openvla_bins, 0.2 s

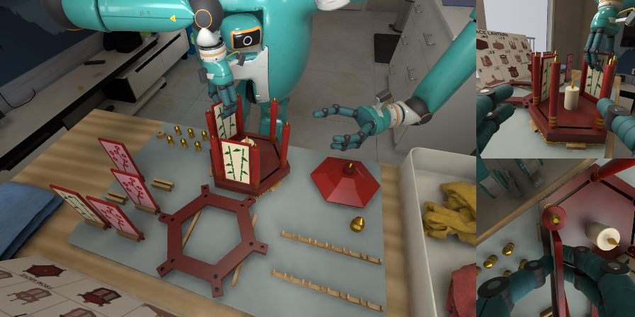R -37 -128 656, 12 70 70, 63 49 -60, 0, tips 0 -8 145, 12 8 146, -12 8 146. L 220 -77 596, -98 18 -8, -19 -72 67, 89, tips 0 54 145, 12 -53 146, -12 -53 147. Base. Camera 1340, -7 -67 -74

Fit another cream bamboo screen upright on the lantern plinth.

128 129 129 128 128 128 0 128 128 128 128 128 128 128 128 128 128 128 128 128 128 128 181 128 128 128 128 128 128 128 128 128 128 128 128
